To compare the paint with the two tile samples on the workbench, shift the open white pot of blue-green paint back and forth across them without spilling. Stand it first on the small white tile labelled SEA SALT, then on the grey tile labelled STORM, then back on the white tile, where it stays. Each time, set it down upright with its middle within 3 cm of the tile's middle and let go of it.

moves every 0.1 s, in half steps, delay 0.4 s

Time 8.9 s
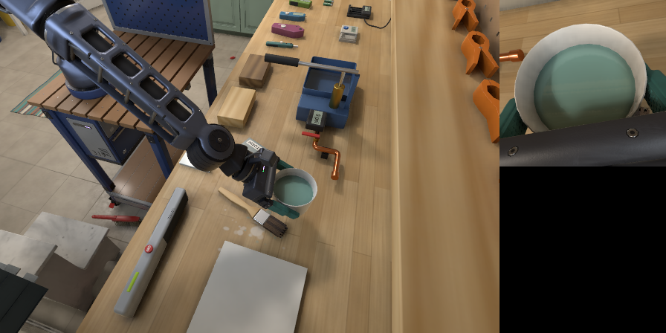C552 R525637336581556485482500402098e384539398

R379500597502476500500
R379500597502476500500
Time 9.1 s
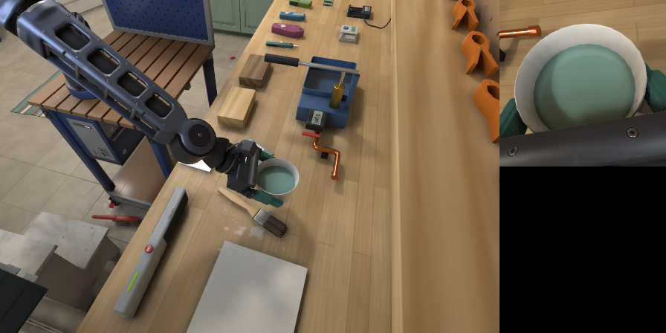C552 R516637344582556491489500401098e373536396

R379500597500476500500
R381504595500476500500
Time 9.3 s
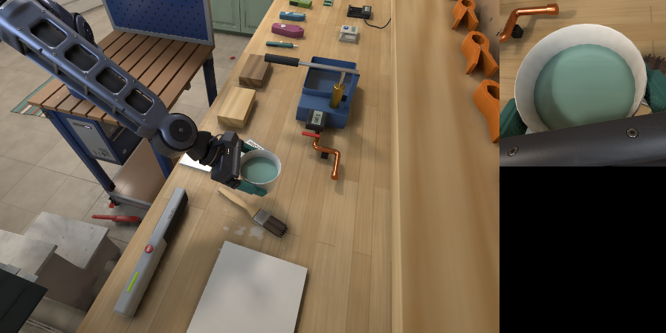C552 R506637352583556496495500400098e364533396

R390504588500476500500
R403506578502478500500
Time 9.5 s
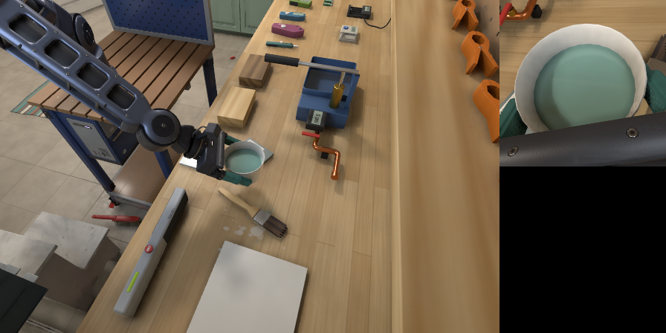C552 R497637359583556502502500400098e355530397

R423514560502482500500
R443526545502488500500
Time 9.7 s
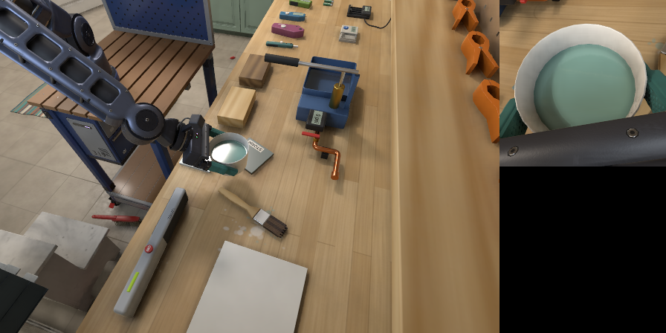C552 R487637367582556507508500400098e347527399

R465546526
R480562515502496500500
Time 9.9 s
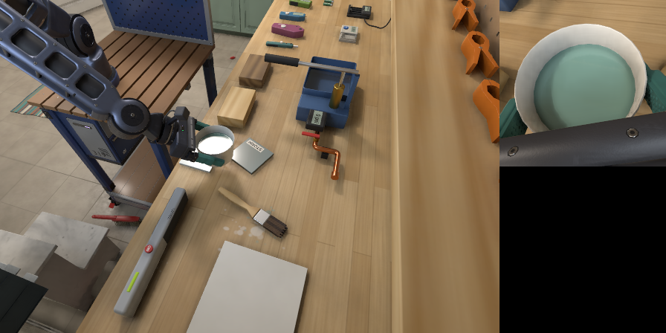C552 R478637375582556512515499401098e340524402

R489562505
R495550505
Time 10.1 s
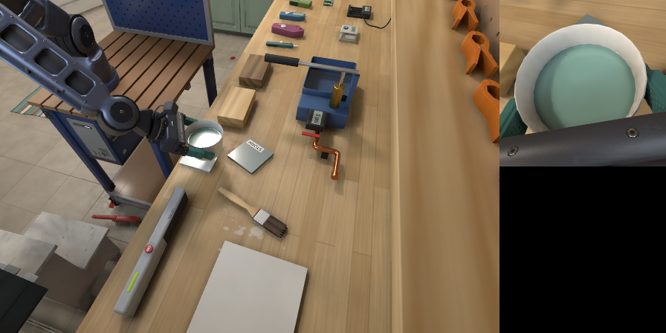C552 R471638380581557516520500402098e336522404

R496530502
R498518502500500500514
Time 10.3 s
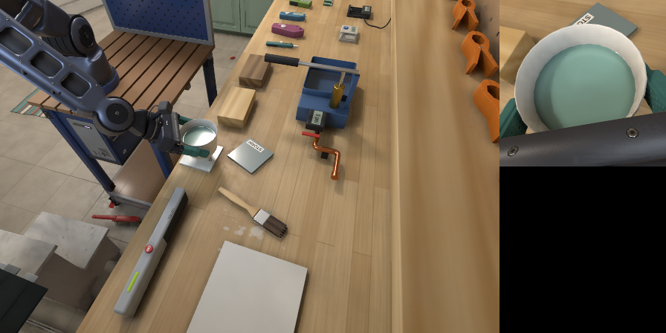C552 R468641383580556519523500403098e334523403

hold
hold
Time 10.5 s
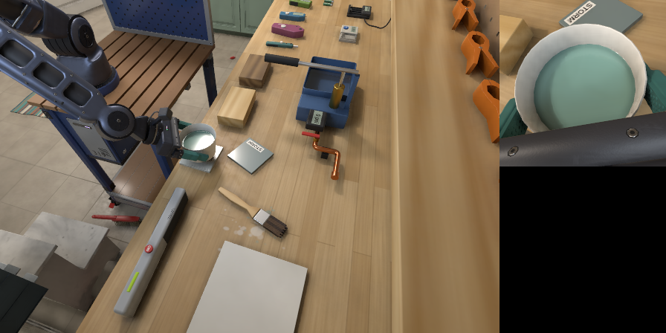C552 R467646384580556520523500403098e333528399

hold
hold
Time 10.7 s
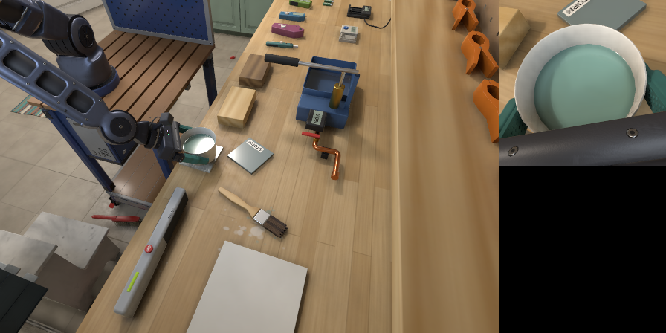C552 R467650384580556520524501403098e332530396

hold
hold
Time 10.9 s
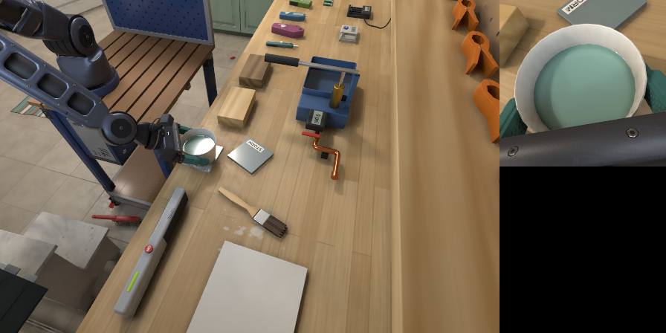C552 R467650384580556520524500403098e332531395

hold
hold
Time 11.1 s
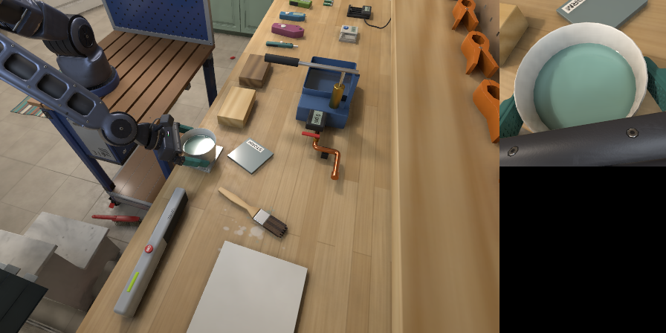C552 R466651384580556520524501403110e332531395

hold
hold
hold
R500500500500500500474
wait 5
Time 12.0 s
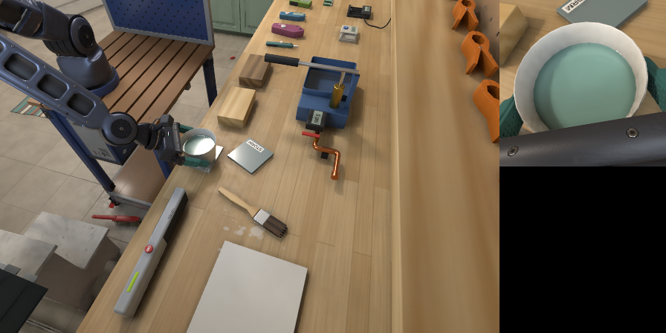C552 R466651384580556520524501403110e332531395

R500492500
R502482502
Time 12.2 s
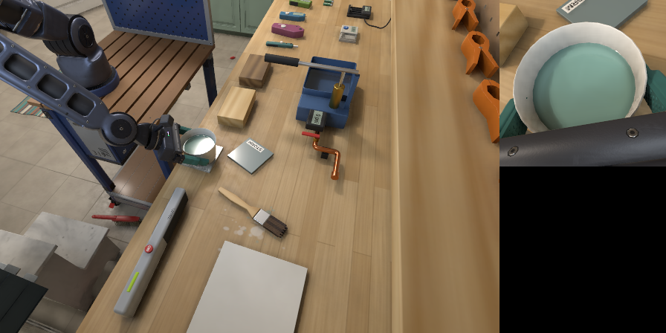C552 R466651384580556520524501403097e331531395

R500460500
R500434498
R498422496
R500428498
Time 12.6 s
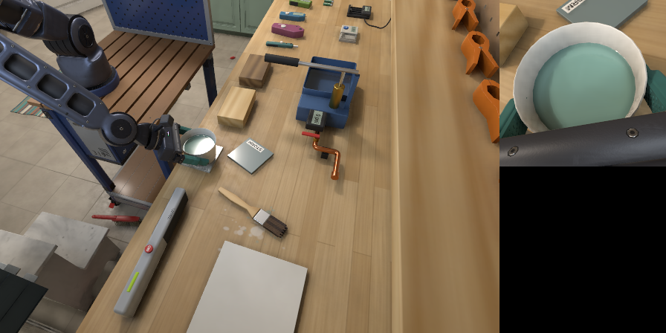C552 R466651384580556520524501403097e332531395

R500448500
hold
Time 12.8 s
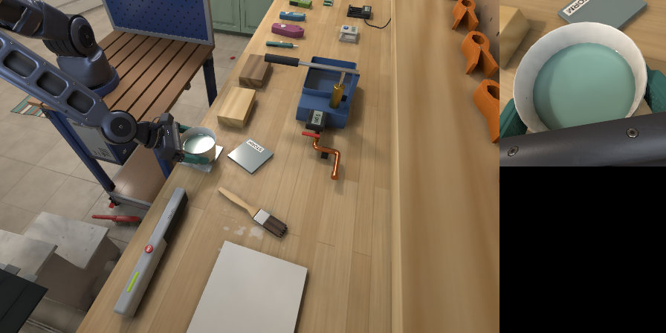C552 R467649384580556520524501403097e332529397

hold
hold
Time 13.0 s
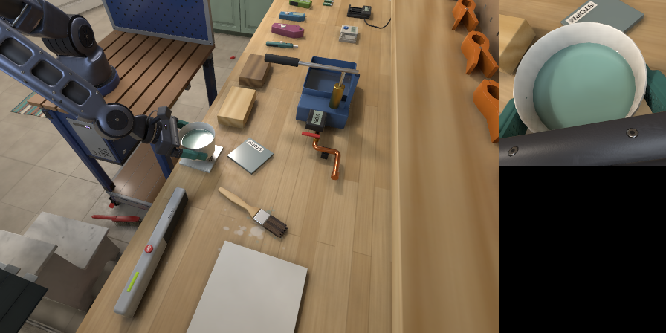C552 R466643384580556520523501403097e333524402

hold
hold
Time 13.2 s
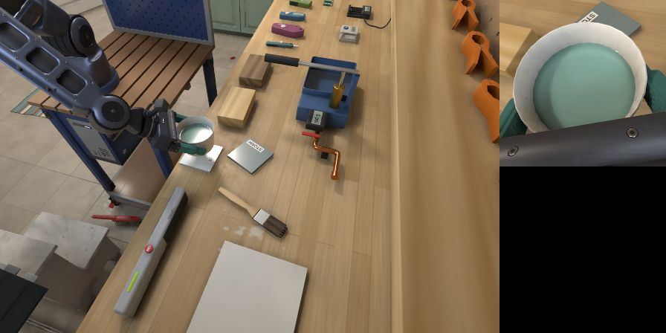C552 R466638384580556520523501403097e334520406

R512498501
R528498501
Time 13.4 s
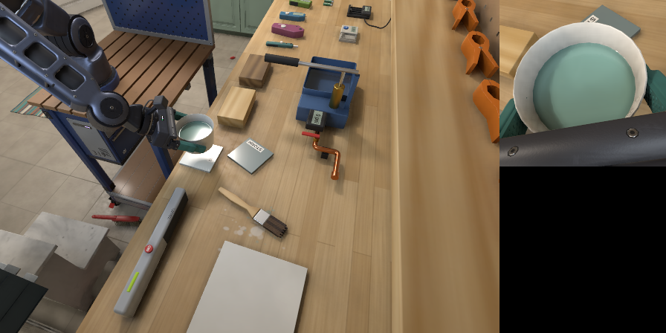C552 R466637384580556520523501403097e334519407

R559498501
R585496500
R613496498
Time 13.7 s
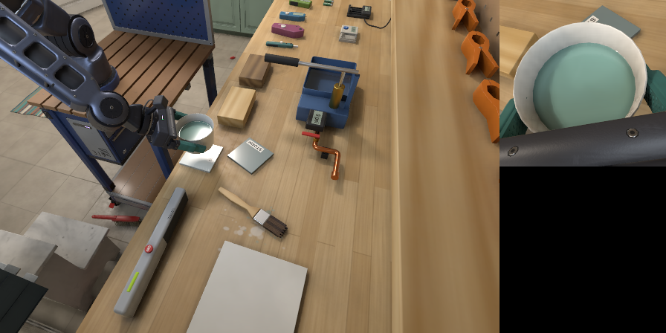C552 R466636384580556520524501403097e334519407

R629496496
R629498496
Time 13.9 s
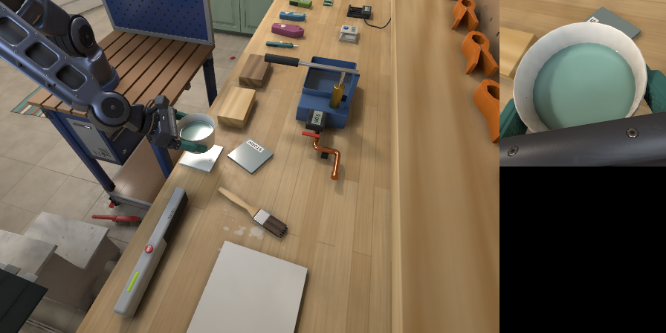C552 R468636384580556520524501403097e335519407

R619502500
R595516498
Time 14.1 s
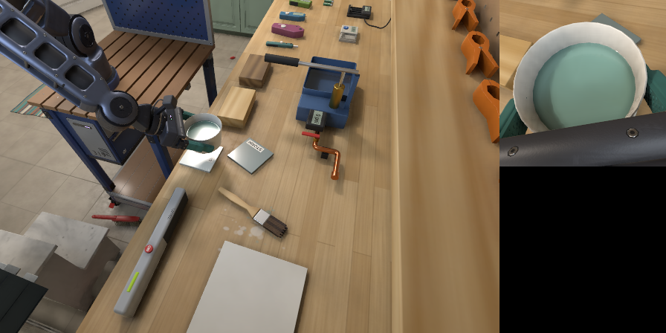C552 R474636384580556520524501403097e339521405

R570532499
R542554499
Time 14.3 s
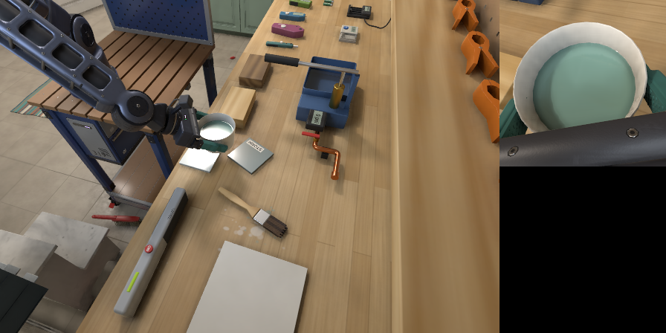C552 R483636384580556520524501403097e346522403

R522568499
R508566503
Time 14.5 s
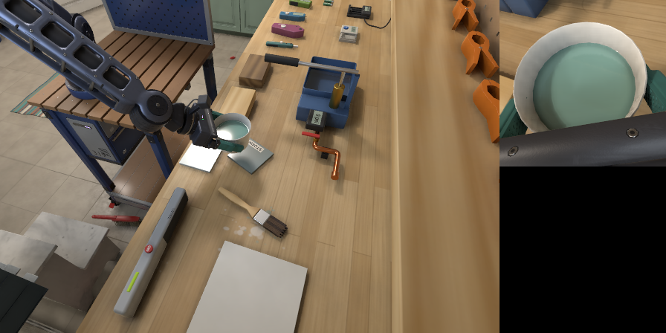C552 R493636383580556520524501403097e354525402

R502552502
R502532502
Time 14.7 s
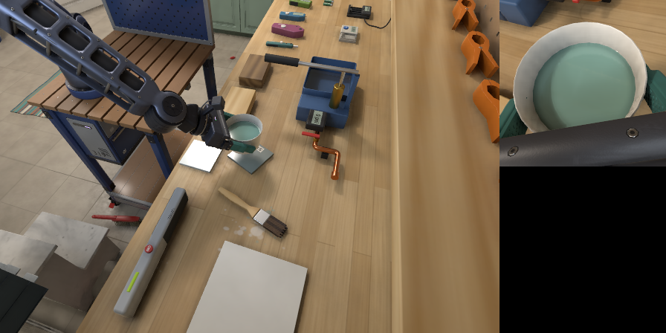C552 R500638384580556520524501403097e359528400

R502518500500500500514
hold
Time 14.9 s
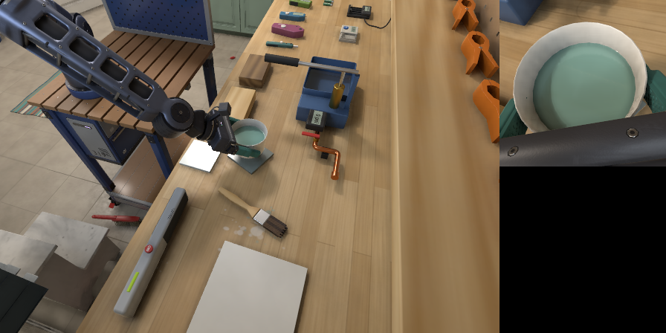C552 R503643383580556520524501403097e361532396

R500504500
hold
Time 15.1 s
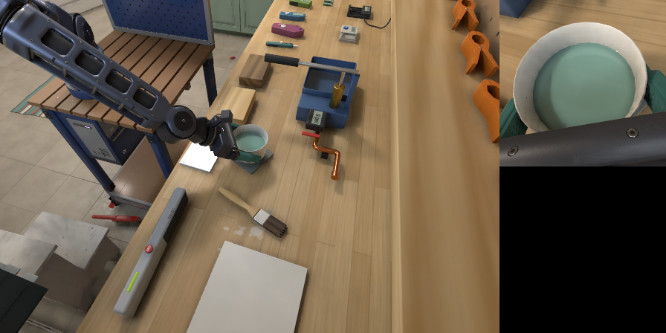C552 R503648384580556520524501403097e361537392

hold
hold
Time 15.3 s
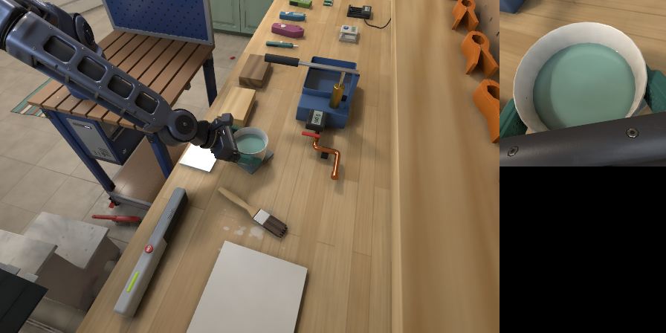C552 R503650384580556520523500403097e361538391

hold
hold
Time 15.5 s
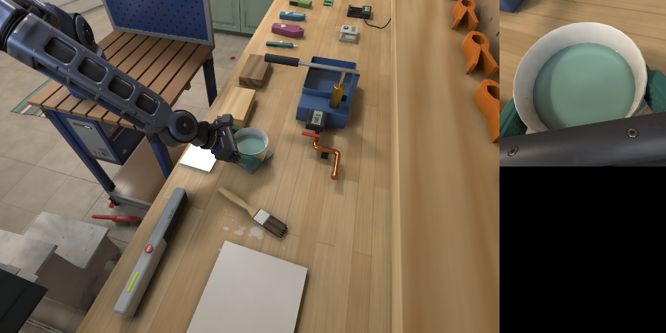C552 R503651383580556520524501403097e361539391

hold
hold
